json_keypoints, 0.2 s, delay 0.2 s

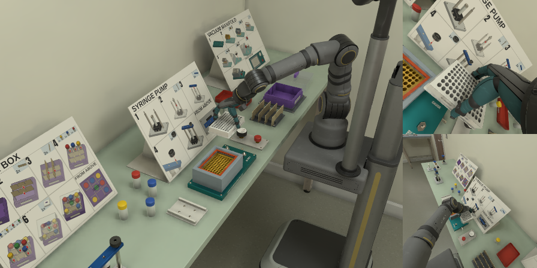R 366 306 147, -3 -2 -100, 100 -4 -3, 78, tips 13 -8 104, 18 81 105, 4 82 105. Base. Camera -202 1471 974, 41 -72 -56, -87 -50 -1
{"arm": {"points": [369.2, 308.6, 266.7, 317.3, 307.6, 148.0, 414.7, 304.0, 145.5], "thumb": [12.8, -8.4, 103.9], "index": [17.8, 81.4, 105.2], "middle": [3.9, 82.0, 105.2]}, "base": [0.0, 0.0, 0.000]}

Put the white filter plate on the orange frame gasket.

{"arm": {"points": [340.2, 412.2, 245.8, 295.0, 409.9, 127.3, 377.2, 407.4, 124.6], "thumb": [13.5, 6.1, 106.7], "index": [17.9, 70.4, 106.3], "middle": [4.3, 76.9, 105.2]}, "base": [0.0, -0.1, 0.000]}
